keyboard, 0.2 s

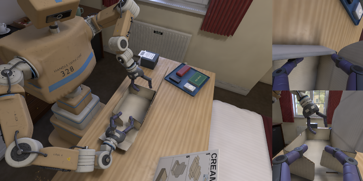R -5 660 426, 38 5 92, 93 0 -38, 40, tips 0 -32 145, 0 25 145. L 94 656 629, 51 85 -12, 84 -53 -15, 67, tips 0 41 146, 0 -43 147. Base. Camera 736, 5 73 68, 100 -7 0

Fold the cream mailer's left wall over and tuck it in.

R> z20 thumb 0 -2 1 index 0 1 0 L> x1 index 0 1 0
